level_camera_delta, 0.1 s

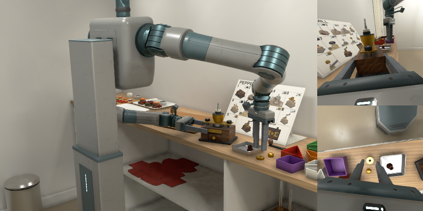R 424 547 1554, 0 100 0, -36 0 93, 45. L 243 549 1861, 87 9 -48, -48 0 -88, 100. Base. Camera 607, -1 22 98, 100 3 0

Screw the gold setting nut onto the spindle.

R500511501500510500500 L501500501500499500490 B500500500
